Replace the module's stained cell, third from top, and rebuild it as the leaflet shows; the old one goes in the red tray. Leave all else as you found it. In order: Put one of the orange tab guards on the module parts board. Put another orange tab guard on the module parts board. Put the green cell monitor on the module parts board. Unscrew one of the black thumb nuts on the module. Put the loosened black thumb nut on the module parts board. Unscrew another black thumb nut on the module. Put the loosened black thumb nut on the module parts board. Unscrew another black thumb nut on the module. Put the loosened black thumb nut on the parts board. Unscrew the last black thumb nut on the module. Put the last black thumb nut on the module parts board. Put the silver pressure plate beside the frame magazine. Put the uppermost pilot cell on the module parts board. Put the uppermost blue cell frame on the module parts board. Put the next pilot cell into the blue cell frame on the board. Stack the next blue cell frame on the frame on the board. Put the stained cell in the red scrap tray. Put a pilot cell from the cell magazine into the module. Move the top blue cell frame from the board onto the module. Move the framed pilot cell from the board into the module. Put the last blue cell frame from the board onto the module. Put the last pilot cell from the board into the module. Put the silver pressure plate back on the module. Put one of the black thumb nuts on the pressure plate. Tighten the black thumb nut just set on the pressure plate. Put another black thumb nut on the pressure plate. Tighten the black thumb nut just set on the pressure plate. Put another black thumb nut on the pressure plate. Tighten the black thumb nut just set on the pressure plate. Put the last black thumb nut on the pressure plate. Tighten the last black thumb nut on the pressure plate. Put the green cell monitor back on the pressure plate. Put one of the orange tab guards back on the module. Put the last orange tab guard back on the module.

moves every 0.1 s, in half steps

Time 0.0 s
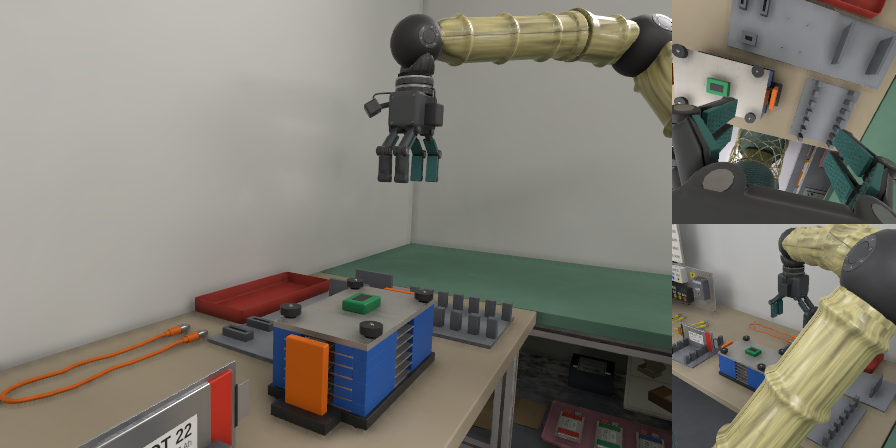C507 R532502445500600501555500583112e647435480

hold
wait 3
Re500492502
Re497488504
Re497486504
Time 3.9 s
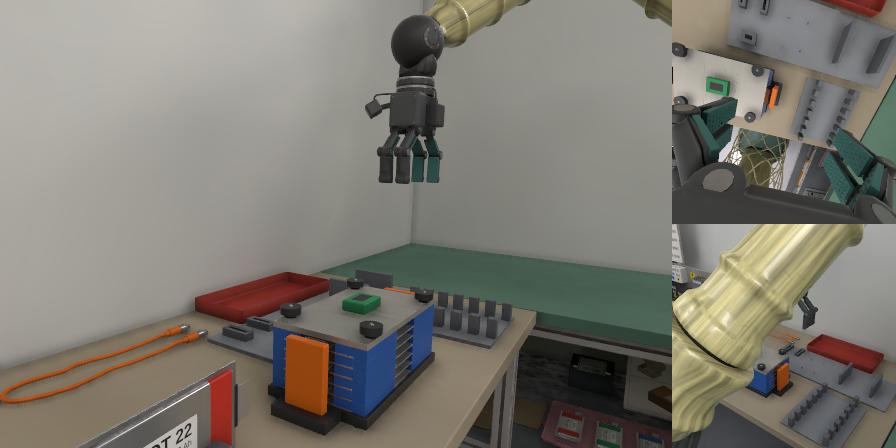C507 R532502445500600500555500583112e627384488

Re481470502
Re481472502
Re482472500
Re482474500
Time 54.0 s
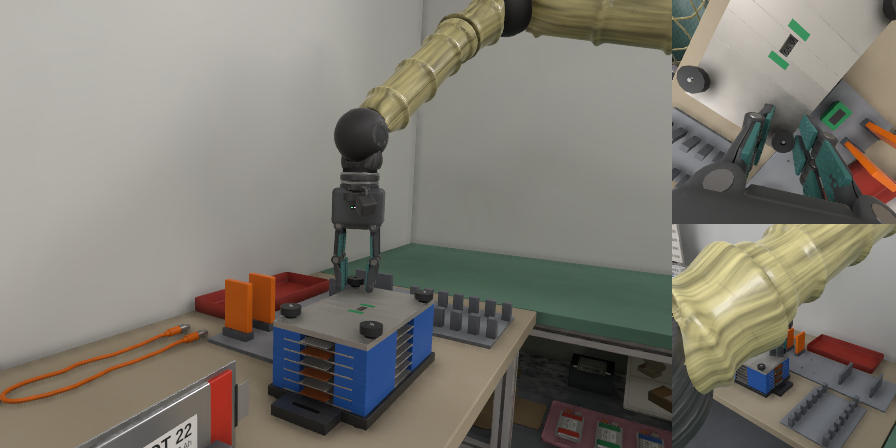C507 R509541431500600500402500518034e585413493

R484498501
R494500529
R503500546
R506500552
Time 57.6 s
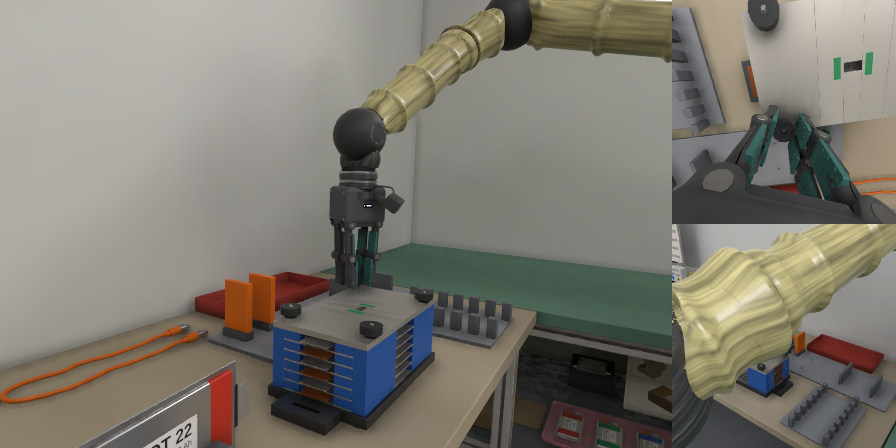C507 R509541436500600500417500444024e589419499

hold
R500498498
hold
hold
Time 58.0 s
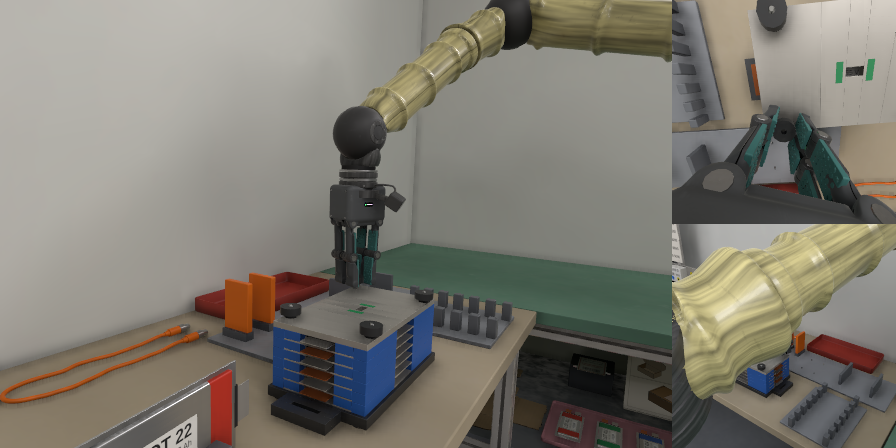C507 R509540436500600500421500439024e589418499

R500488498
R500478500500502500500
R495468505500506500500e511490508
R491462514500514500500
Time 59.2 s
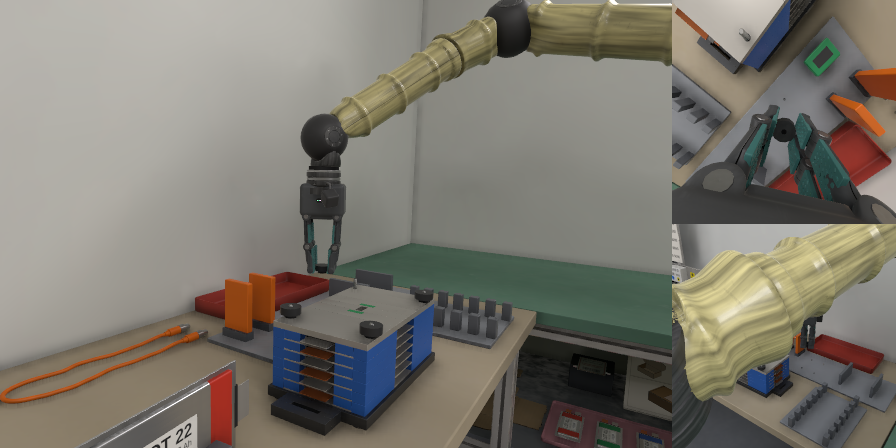C507 R494541459501600499400501509024e588423500

R467564550502548502500
R470554545502542502500e485544493
R476544536502534502500
R483536525502526500500
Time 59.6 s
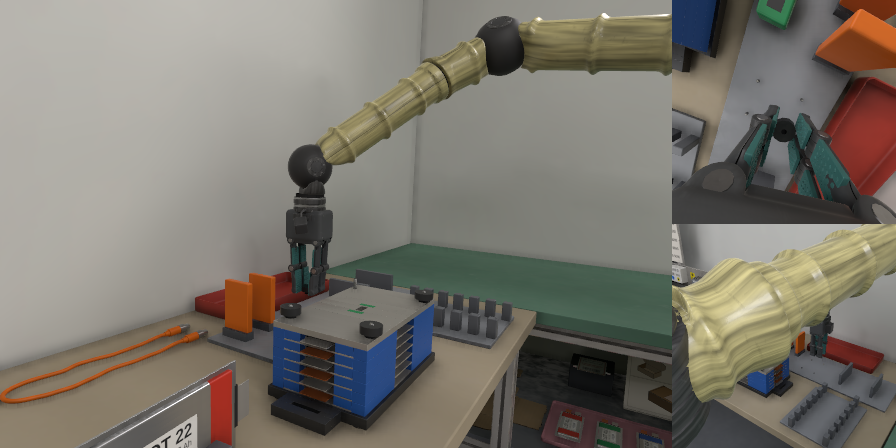C507 R486555471500600499411501545024e584433498

R489522516502516500500
R494512509502510500500
R497504505
hold
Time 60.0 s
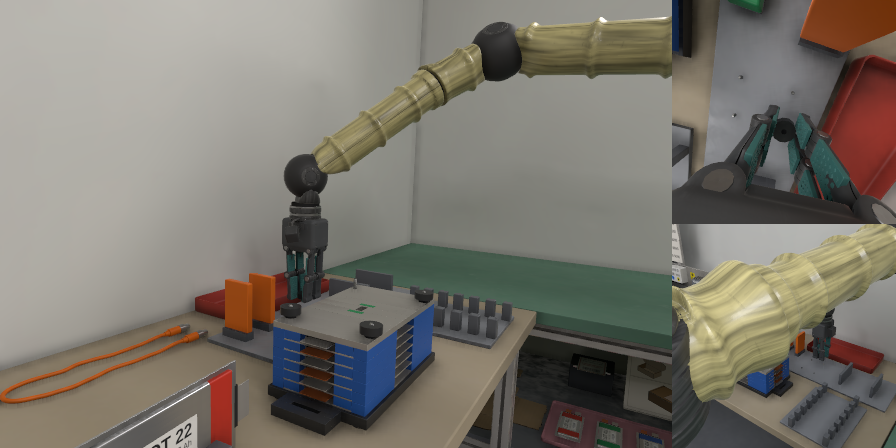C507 R484559473500600500415500553024e583436496

hold
hold
hold
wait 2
R505502505
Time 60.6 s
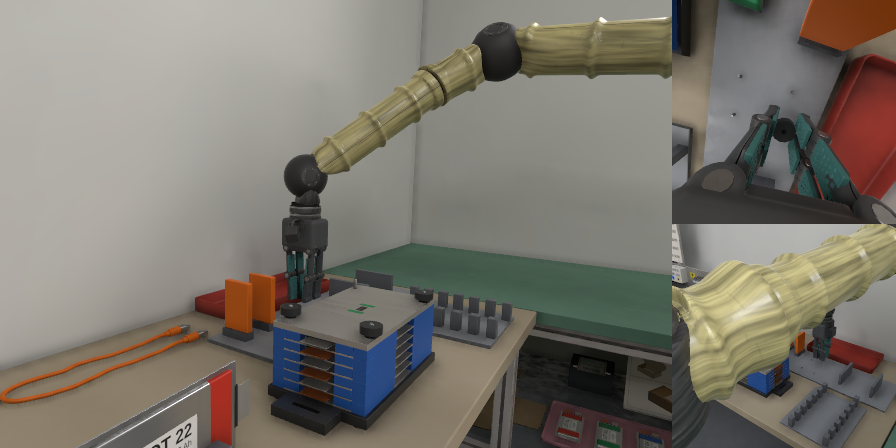C507 R485559474500600500415500553024e583436496

R508506512
R509514514498500502500
R508522512
R505526507
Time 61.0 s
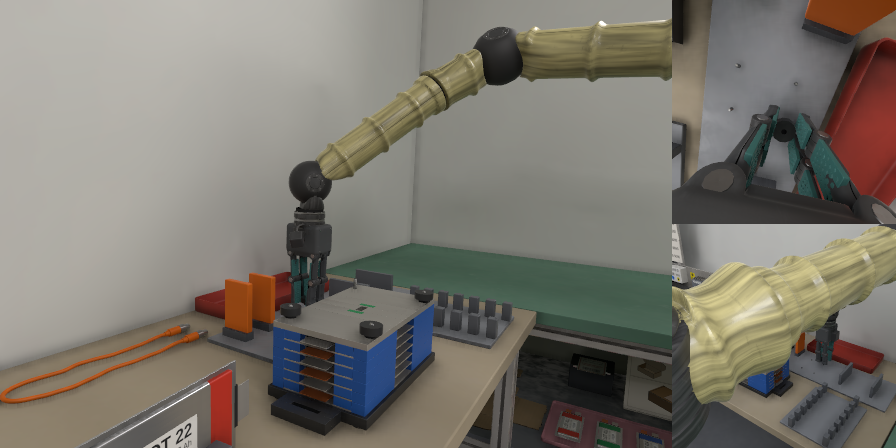C507 R486562476500600499415500553024e584437498

R502524500
R500516498502500500500
R500510498
hold
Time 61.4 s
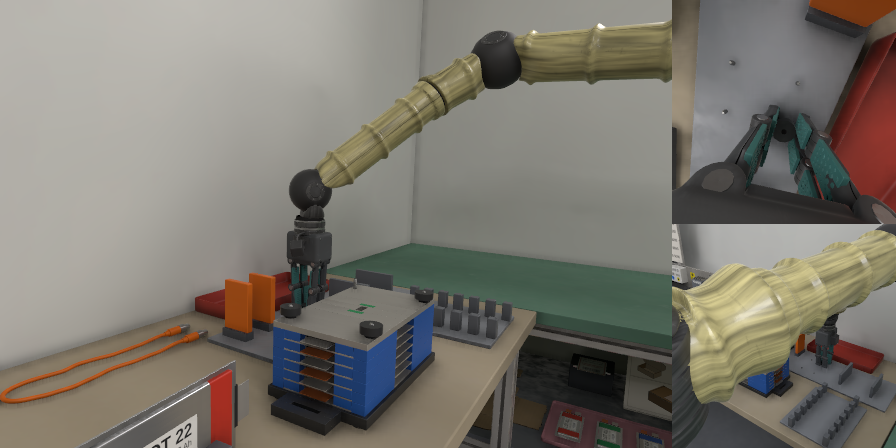C507 R486566477500600500415500553024e583439497

R500502500
hold
hold
R500502500500500500516
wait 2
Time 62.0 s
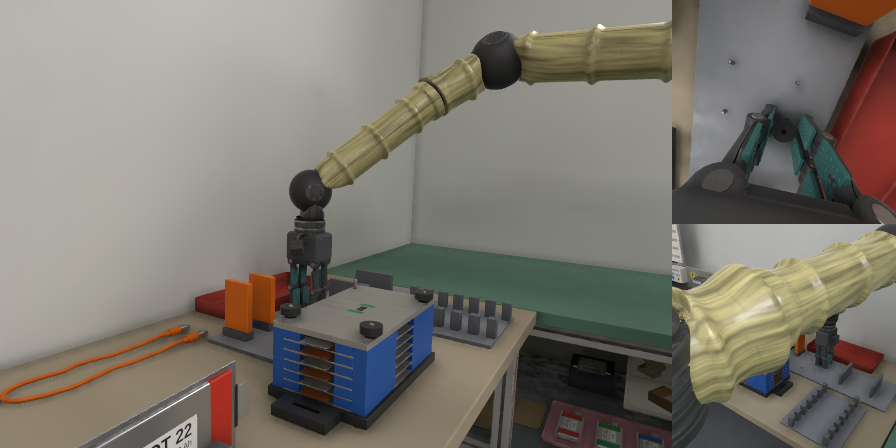C507 R486567477500600499415500553041e583440497

R500500498
R500494498
R500484498e509494508
R501470494500502500500
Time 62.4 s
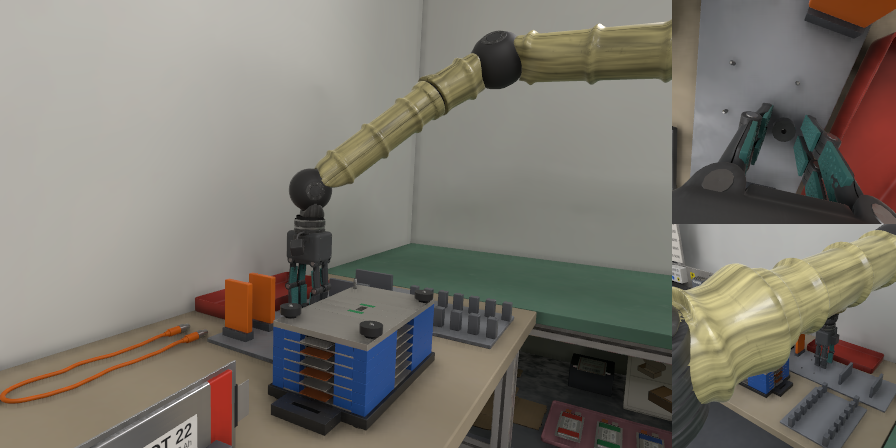C507 R486565477499600499415500553040e584439498

R505456487500504500500
R508444471500508500500
R514436450500512498500
R518430434500516498500e504442491
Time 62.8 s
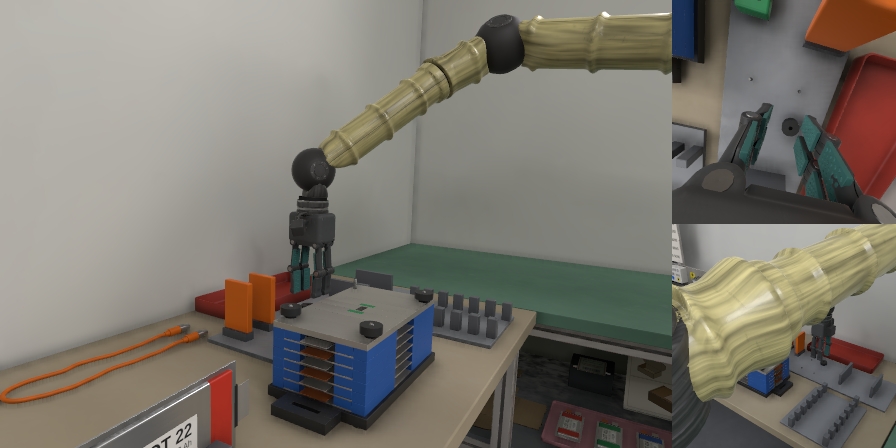C507 R488554470499600499419500558040e585429498

R519430426500518500500
R520436424500520500500
R520440420498522498500
R523450415498522498500e495450473
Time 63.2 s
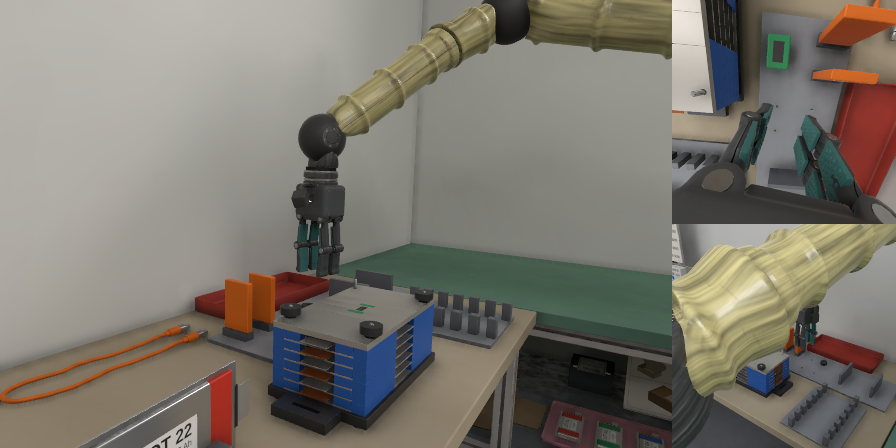C507 R492541456499600500427499568040e585415494

R522458411500522498500e492454468
R525468407500524498500e486458460
R524480405498526500500e483460454
R524490403498526500500e480466449
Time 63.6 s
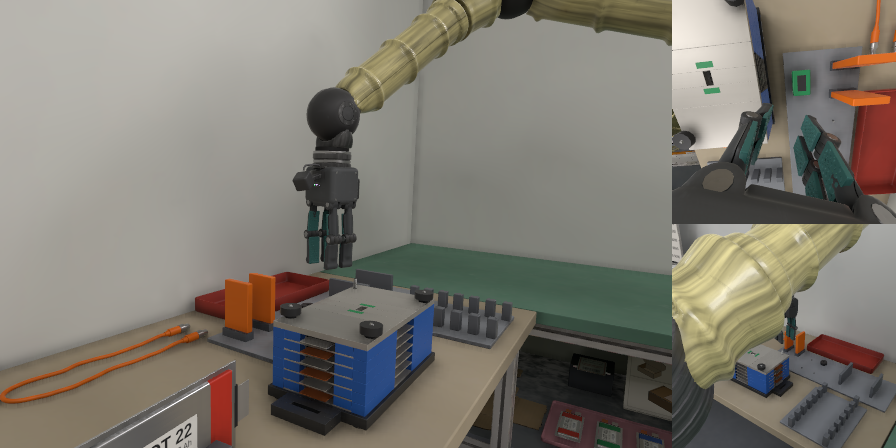C507 R498533437499600500440500580040e583405485

R527494399500526498500e475472442
R527496397500526498500e474474438
R527498399500526500500e475474434
R527500399498526500500e477476434
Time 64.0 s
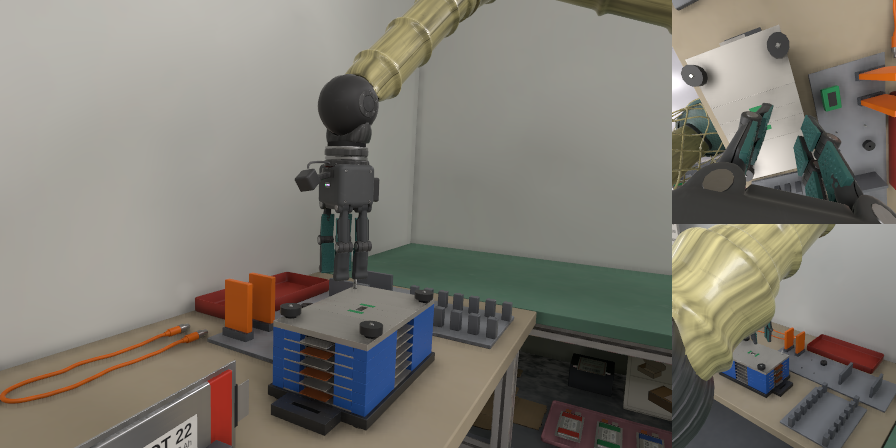C507 R503532415500600500457500590040e577399471

R527500399498526500500e478478430
R523500407500524500500e480480430
R523500417500522500500
R519500428498518500500
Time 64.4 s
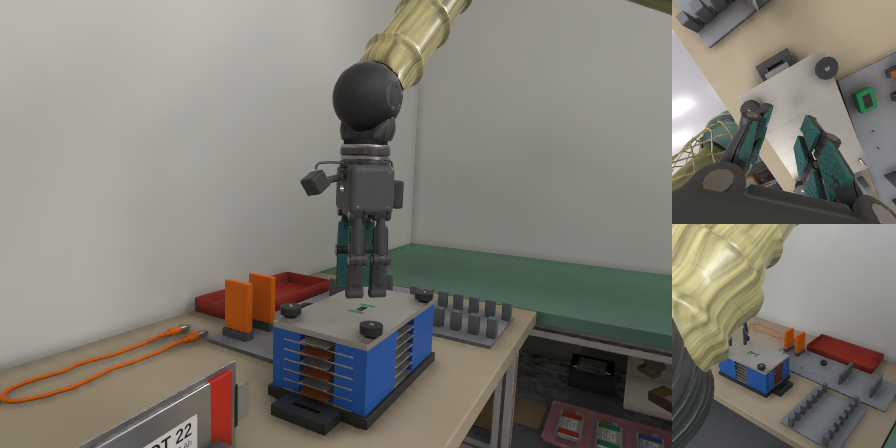C507 R509532394499600500475500597040e573394455

R516502444498514500500
R510502461500510500500
R507502475500506500500
R503504484
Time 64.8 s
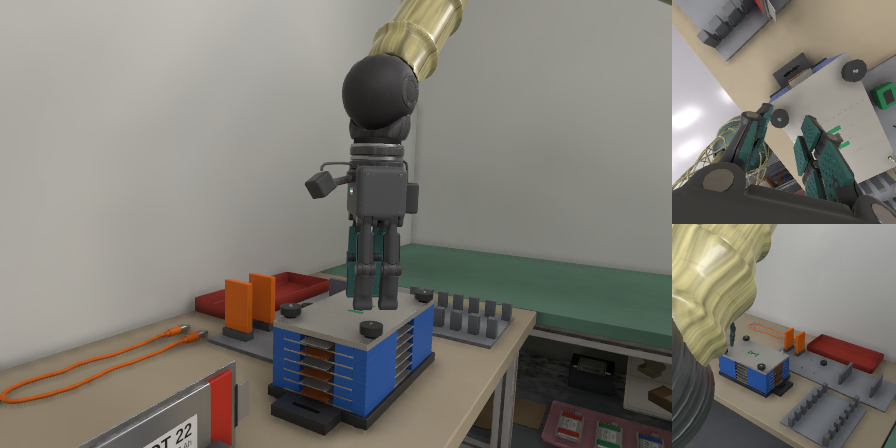C507 R512533383499600500485500599040e571392447

R501502494
hold
hold
hold
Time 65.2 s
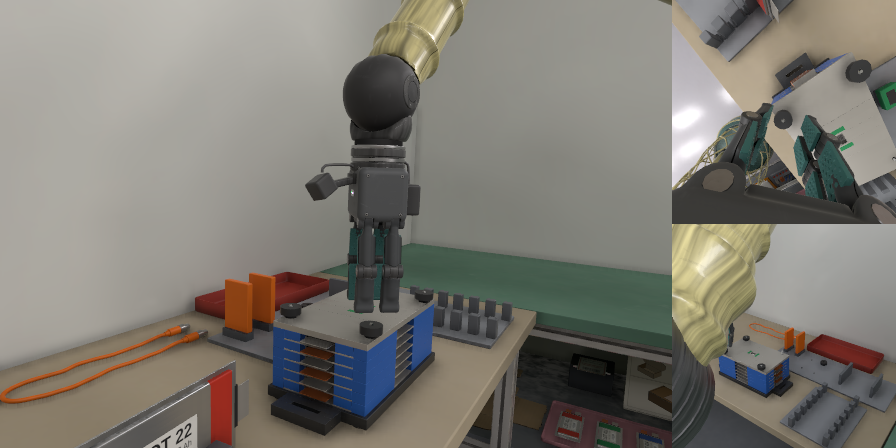C507 R512533381499600500486500599040e571392446

hold
hold
R502500500500502500500
hold
R500500500
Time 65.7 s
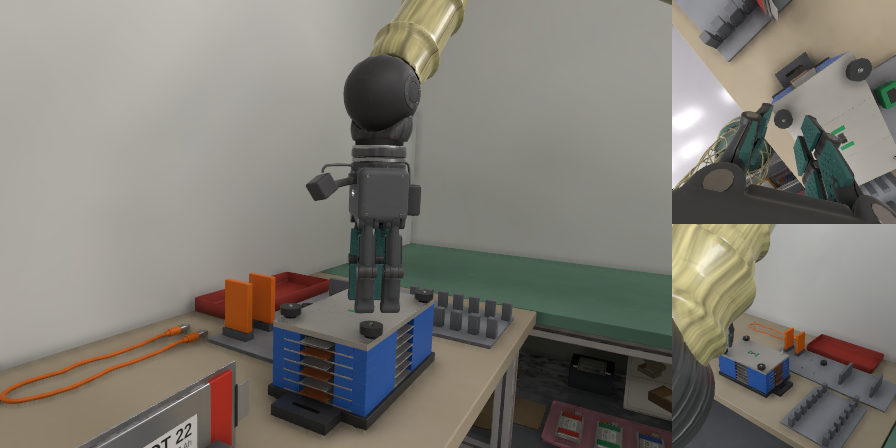C507 R512533381499600499486500599040e571392446

Re498506508
hold
hold
hold
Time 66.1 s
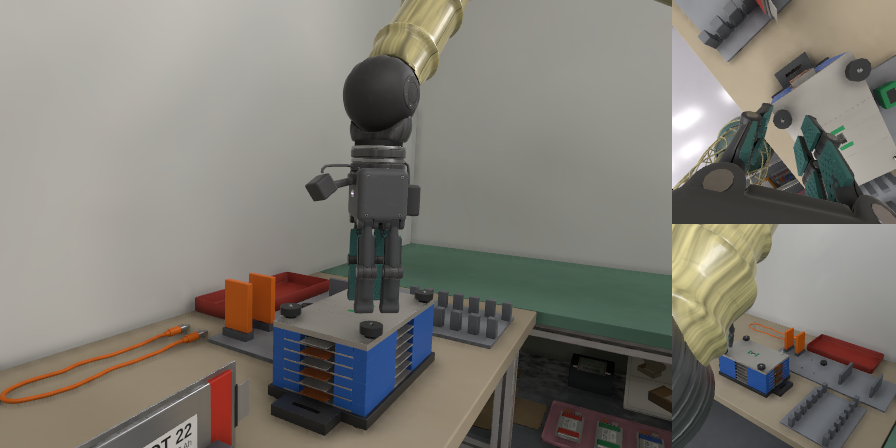C507 R512533382499600500486500599040e571393447

hold
hold
R500498498
hold
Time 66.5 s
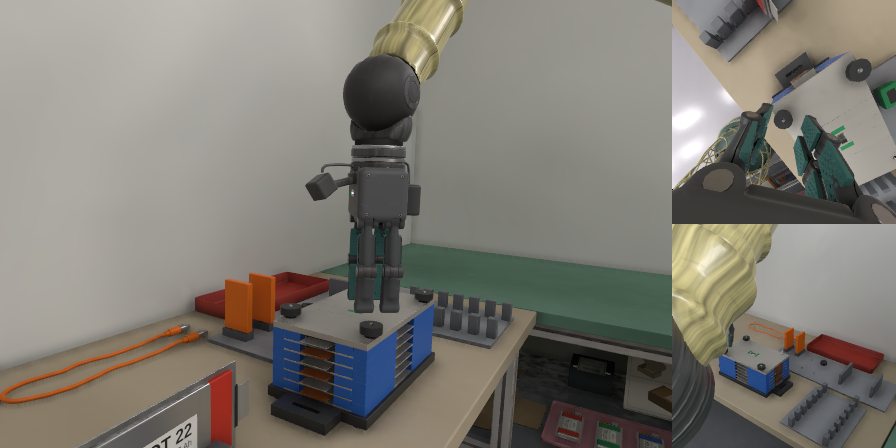C507 R512533381499600500486500599040e571393447

hold
hold
R500508498500498498500
R500520498
R500532498
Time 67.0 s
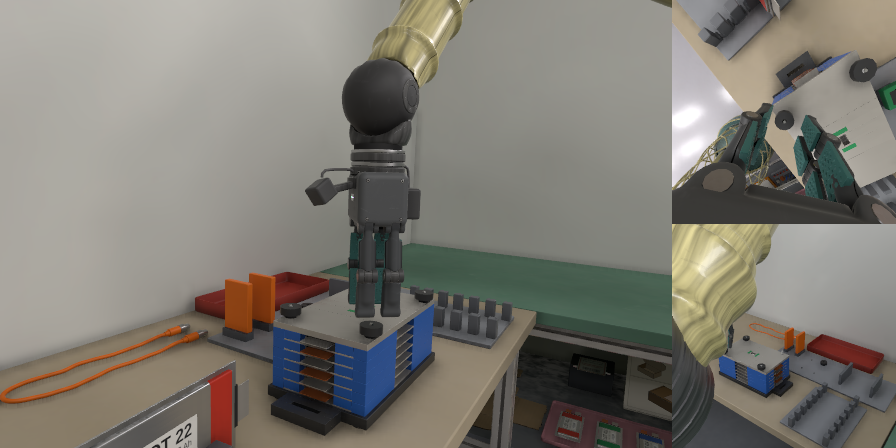C507 R513534381500600500486500599040e570394446

R500536498
R500530500
R500520500
hold
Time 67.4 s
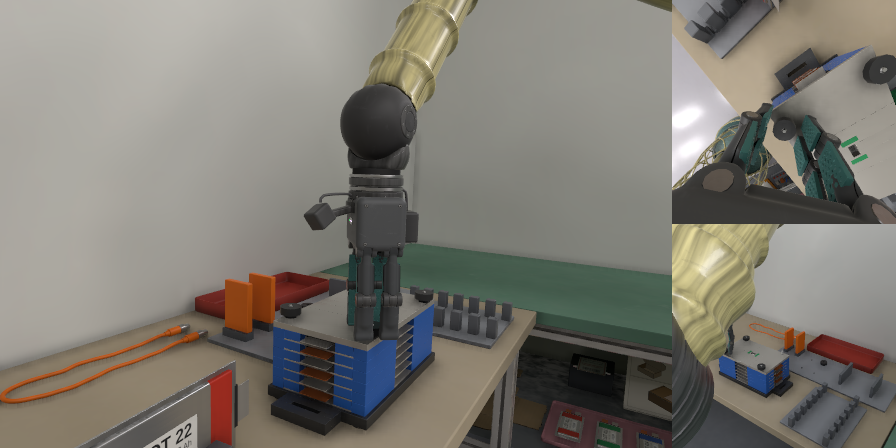C507 R512542381500600500486500599040e567398444

hold
R500498500500500500481
R500500500
hold
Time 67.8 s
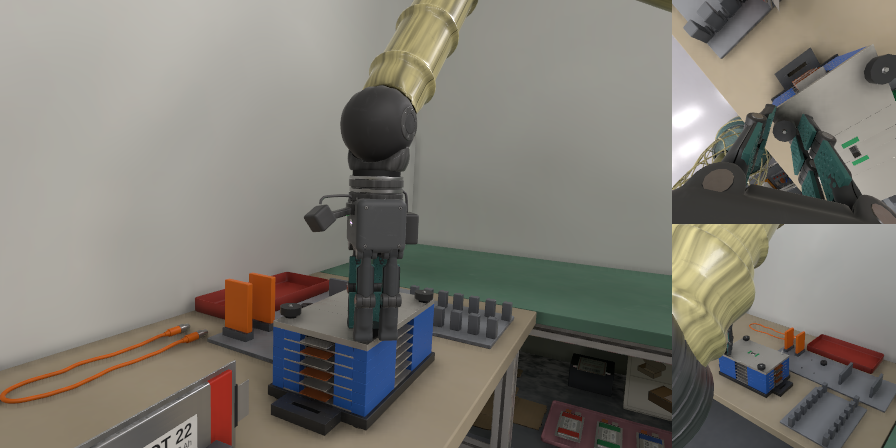C507 R512542381500600500486500599025e567398444

hold
hold
R500500498500500500495
hold
hold
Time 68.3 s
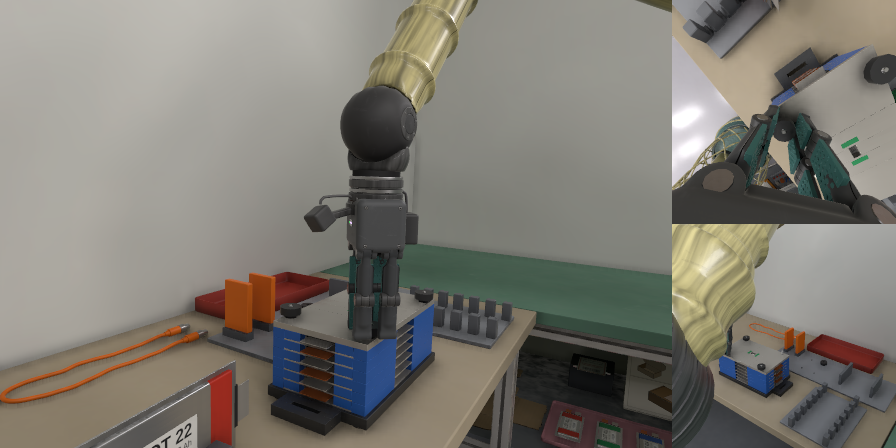C507 R512542381500600500486500599024e567398444

R500500498500454500500e499520526
R502500498500406500500
R501500496498390500500e498540549
R501500496498390500500
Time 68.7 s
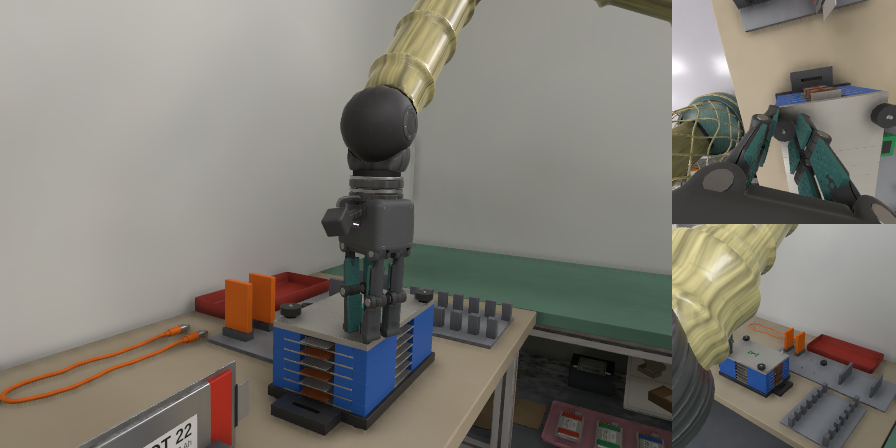C507 R512542381500600501436500577024e567403451

R502500498498392500500e501542547
R502500498498398500500
R502500498498436500500
R503502496498476498500
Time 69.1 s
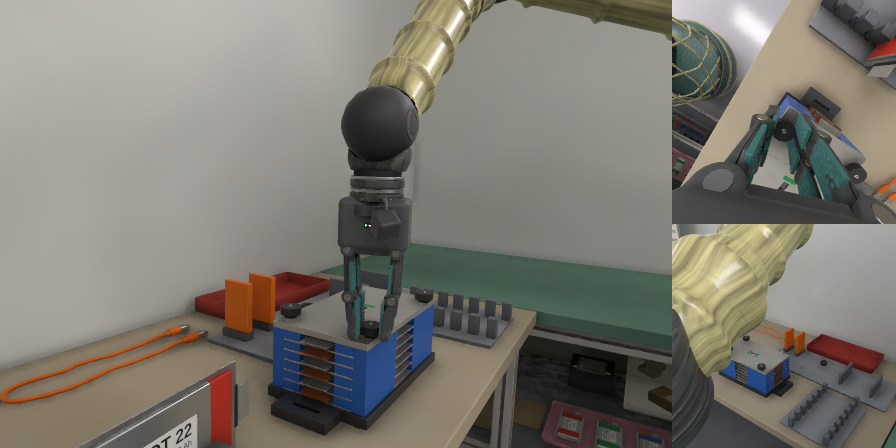C507 R512542381500600501402499522024e567409458

hold
hold
R500500500500500500500
hold
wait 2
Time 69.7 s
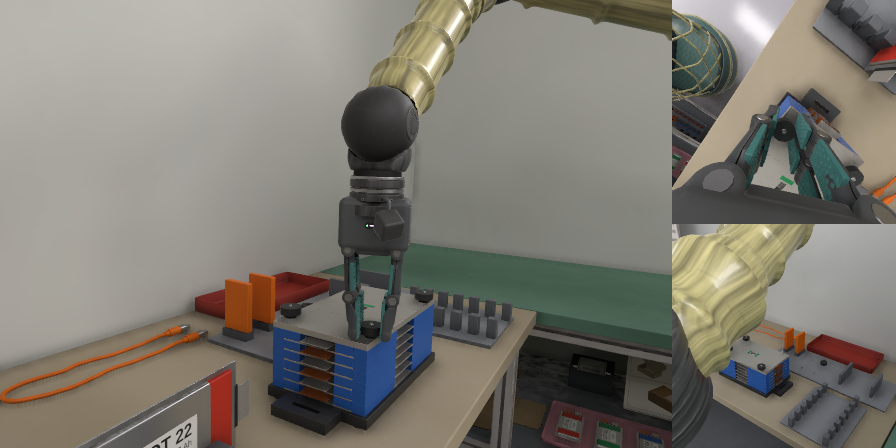C507 R512542381500600501402499517024e567410458

R500500500500500500510
hold
hold
hold
hold
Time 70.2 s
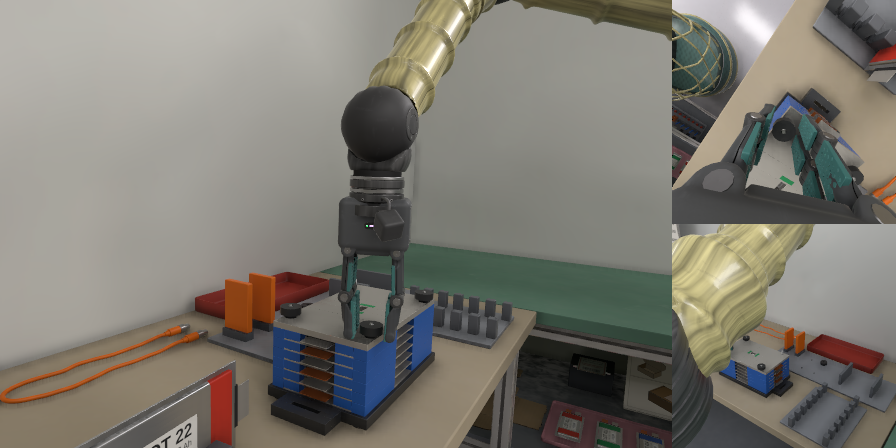C507 R512542381500600501402500517034e567410458

R505500497
R511500496498500500500
R508500483
R497500465
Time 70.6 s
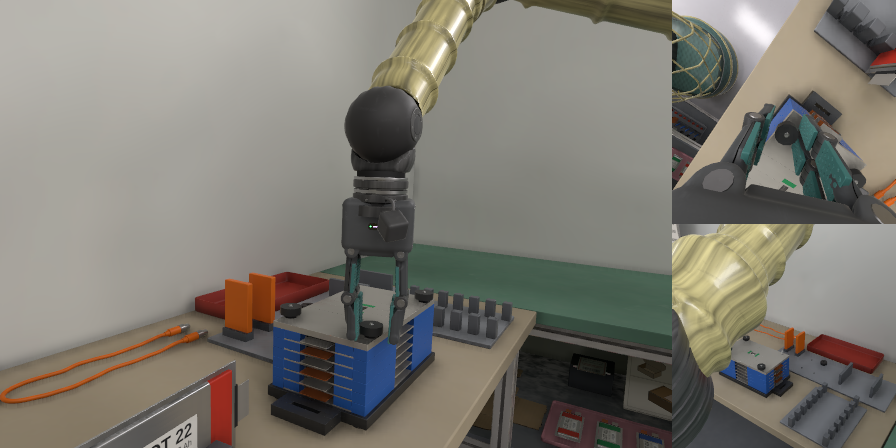C507 R513542379499600500402499518035e567409458

R489500463
R484498480
R487498514e501512515
R498500540
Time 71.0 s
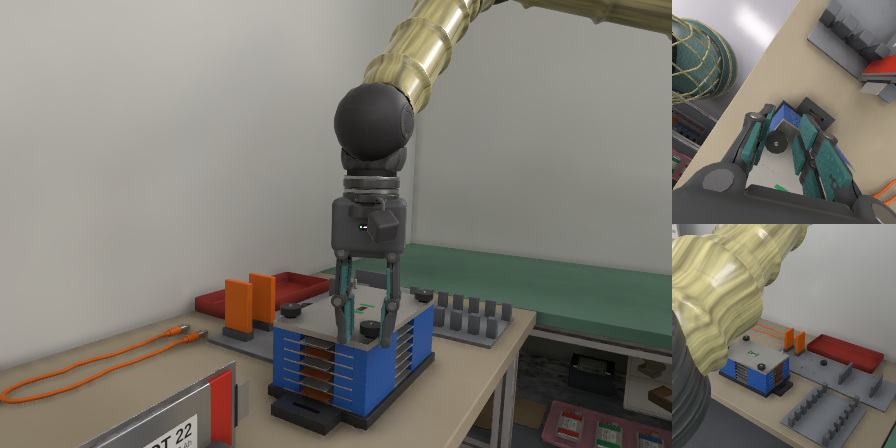C507 R510542377500600500402500517035e566411455

R506502552
R506500552
R513500535
R519500516
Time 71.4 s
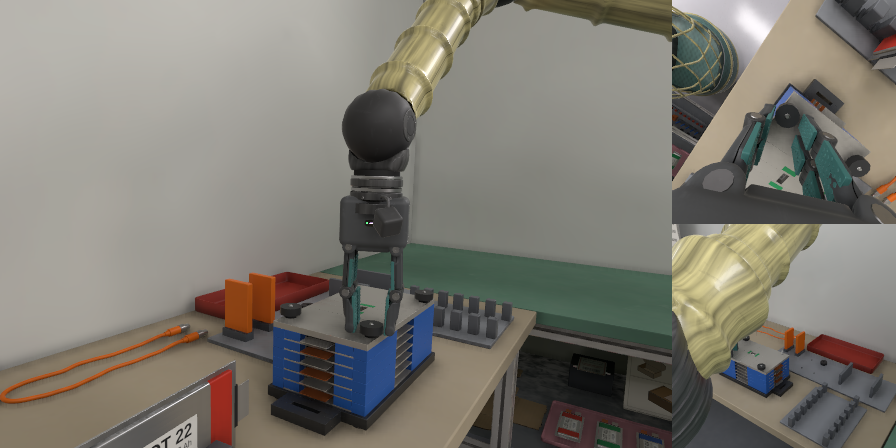C507 R513542386500600499402500518034e569409462

R515500487e497498493
R502498460
R495498446
R496498442500498498500
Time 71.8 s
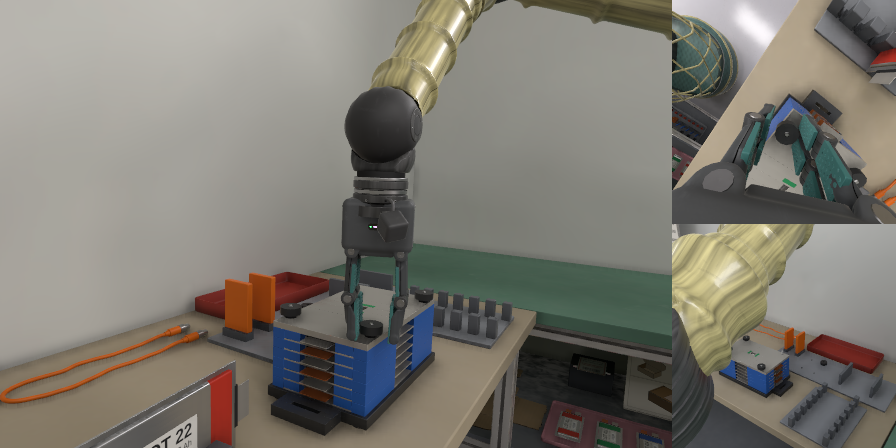C507 R513542379500600500402500518035e567409458

R490498461
R483498484
R487498514e501512515
R499500536e511506535
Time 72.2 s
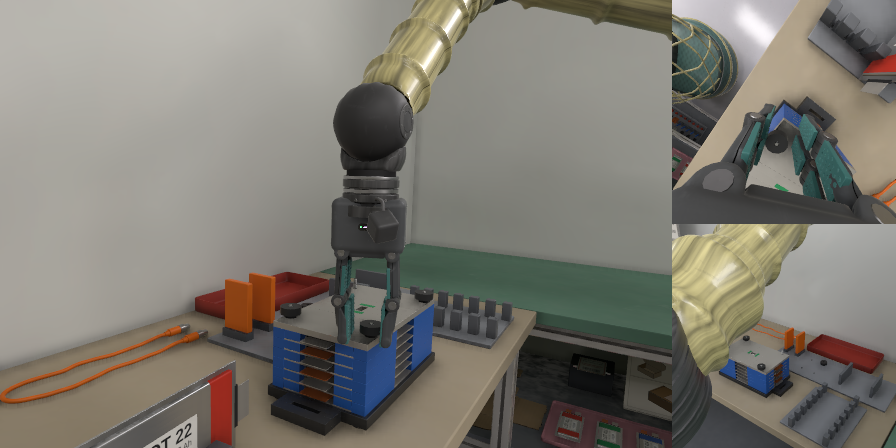C507 R510542377500600500402500517035e566411455

R506500550
R505500554
R513500535
R520500514
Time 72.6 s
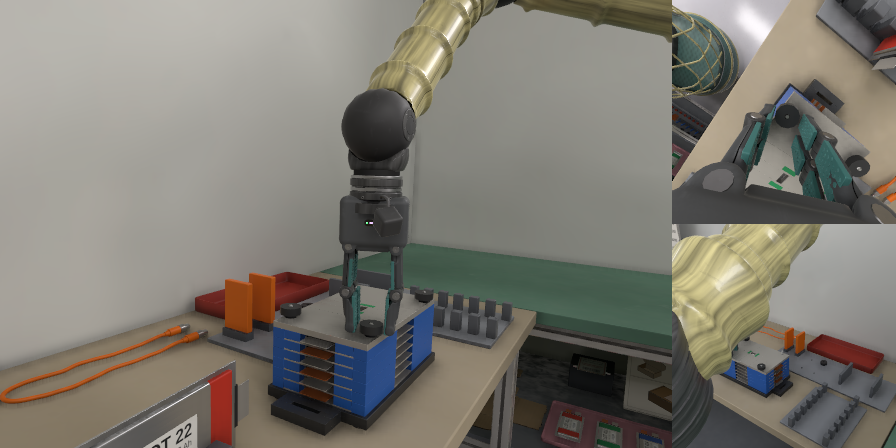C507 R513542386500600500402500517034e569410462

R515500487
R502498462e489504475
R497498446e482510466
R496498442e483508462
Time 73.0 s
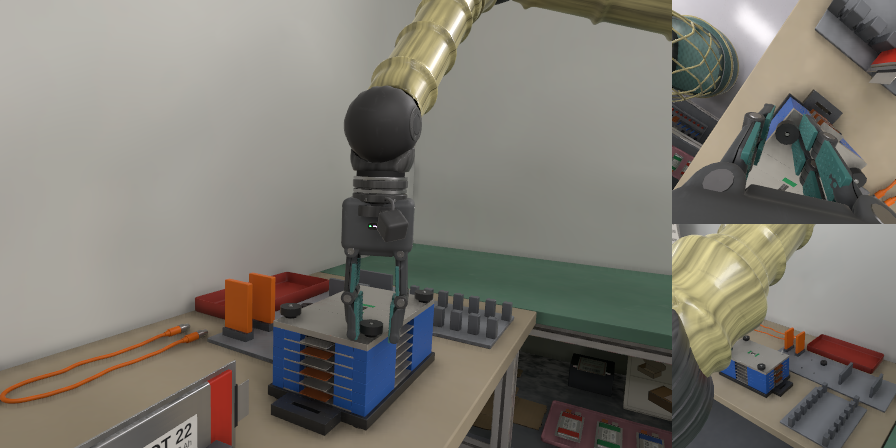C507 R513542379500600500402500518035e567410458

R488498461
R483498482
R487498514
R498500538
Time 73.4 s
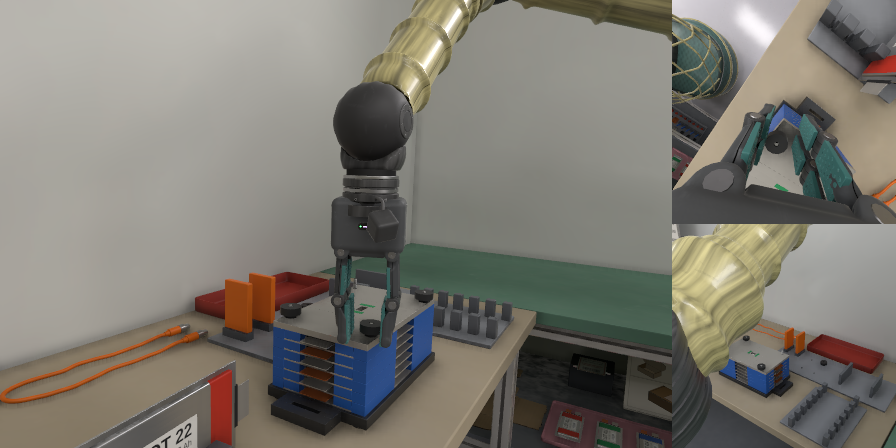C507 R511541377501600500402501517035e566411455

R506500552e516496542
R507500555e517498544
R513500535
R518500514
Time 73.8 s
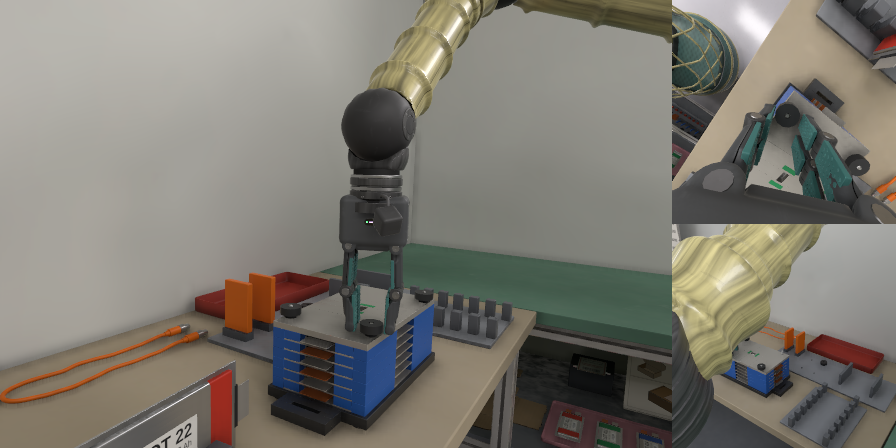C507 R513541387500600500402500517034e569410463

R515500485
R504498462
R496498448
R496498442e483510464
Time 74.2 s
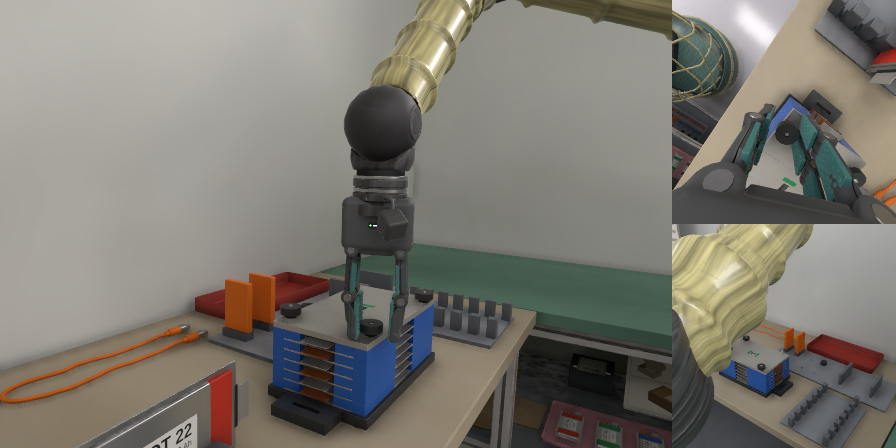C507 R513542379500600500402500518035e567409458

R488498461
R483498482
R487500514
R498500538
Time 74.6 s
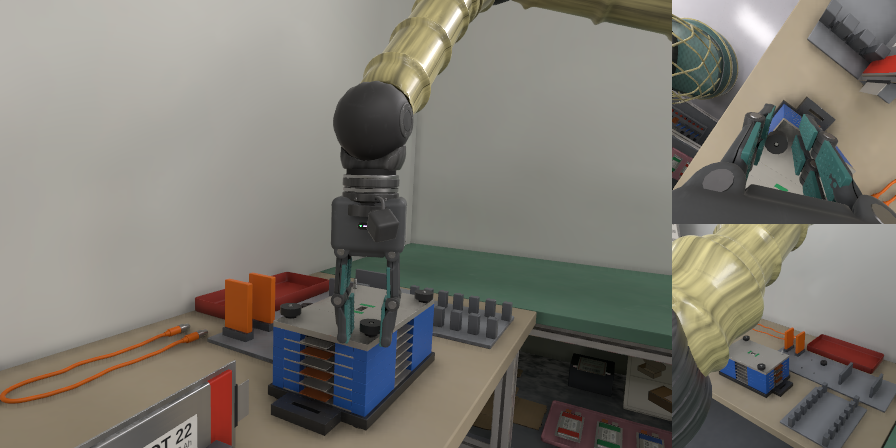C507 R511541377501600500402501517035e566411455

R506500552
R507500555e518496542
R513500535
R520500514
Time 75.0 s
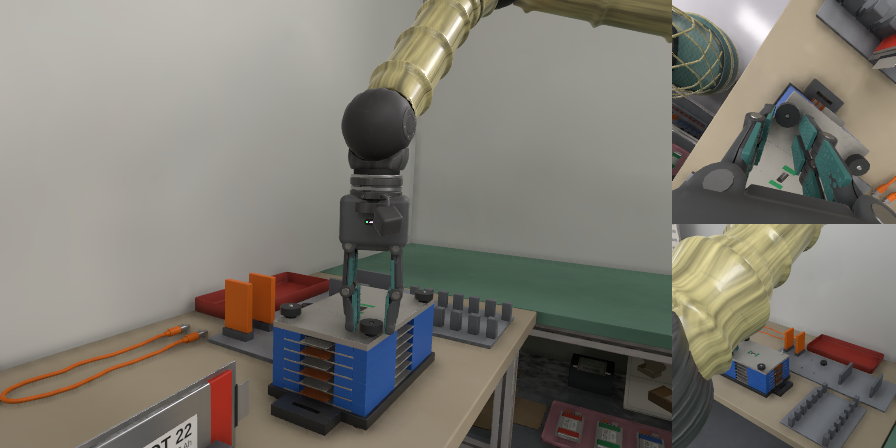C507 R513541387500600500402500517034e569410463

R515500485
R502498462
R497498446
R496498442e483510464
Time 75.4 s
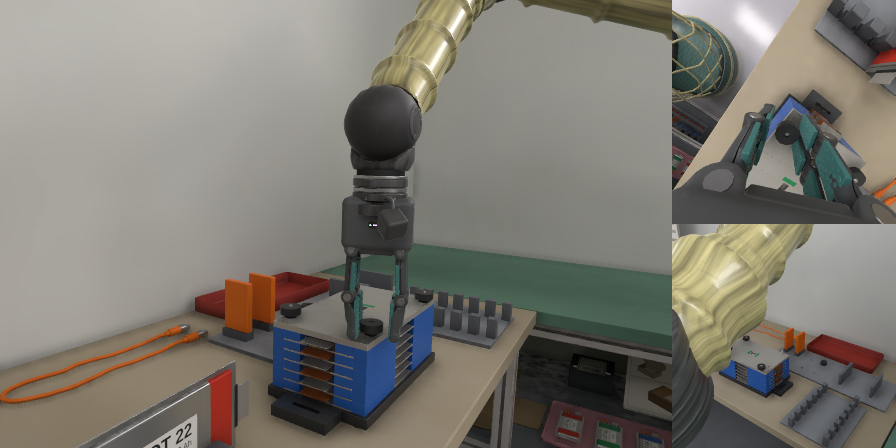C507 R513541379500600500402500518035e567409458

R490498461
R483498484
R487498514
R499500536
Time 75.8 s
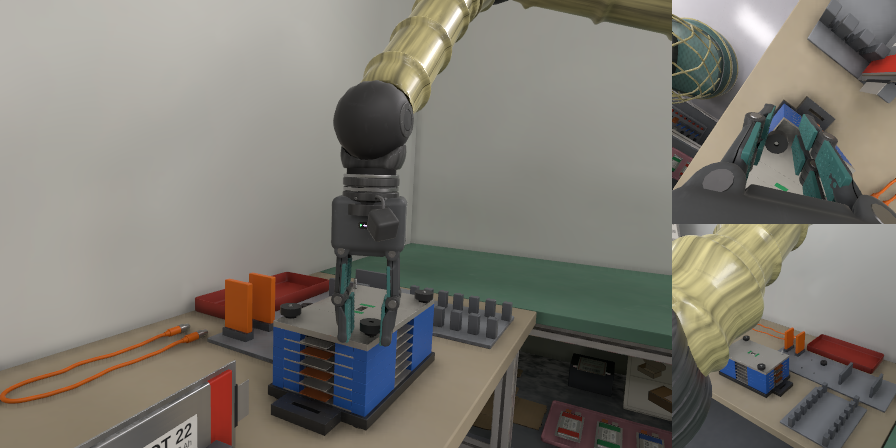C507 R511541378500600500402500517035e566411455

R506500550
R505500554e517498544
R513500537
R520500514
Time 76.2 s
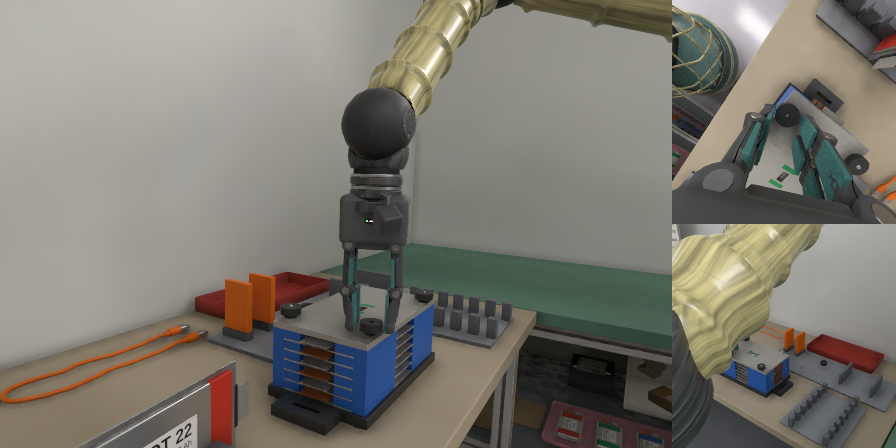C507 R513541386500600500402500517034e569410463

R515500485
R502498460
R497498446
R495498444e483512464
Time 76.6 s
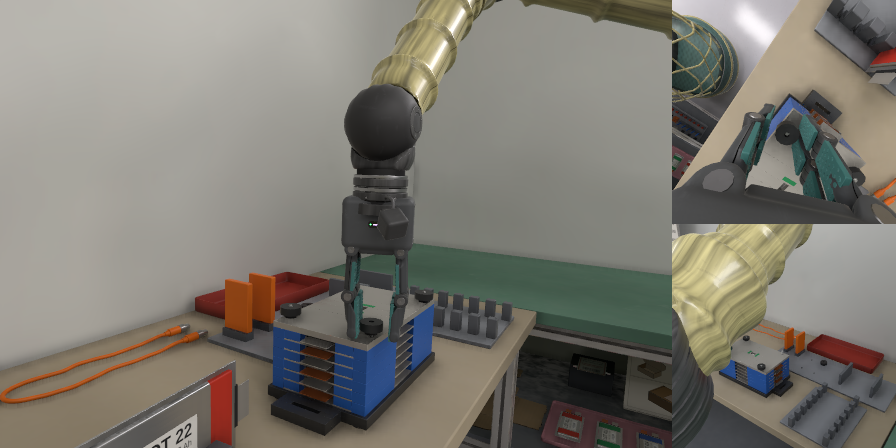C507 R513541379500600500402500518035e567409457

R490498461
R483498484
R485500513
R499500536
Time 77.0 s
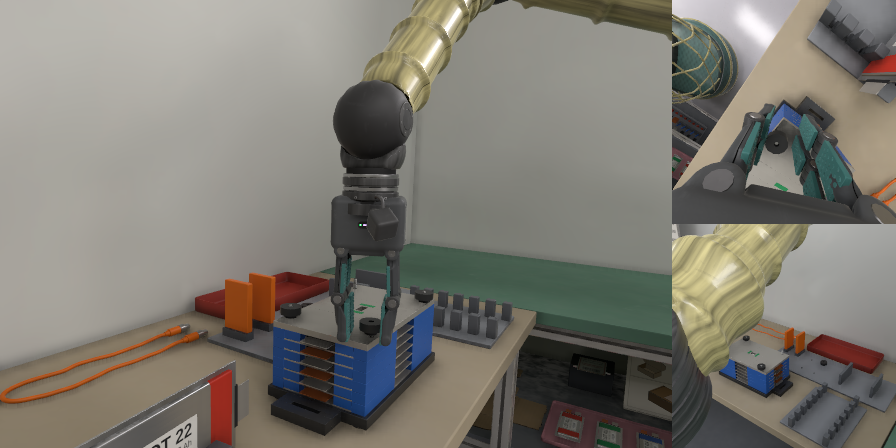C507 R511541378501600500402501517035e566411455

R506500550e516498542
R508500553
R505500536
R501500515
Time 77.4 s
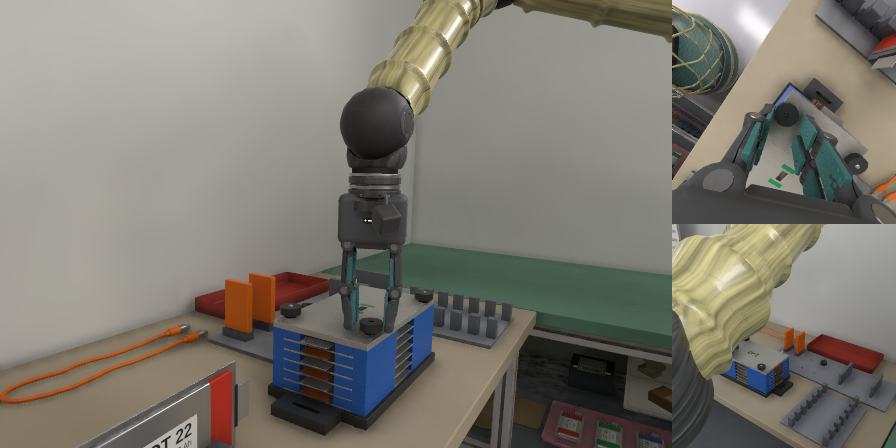C507 R512541387500600500401501517035e569410463

hold
hold
R509500498
R518500493
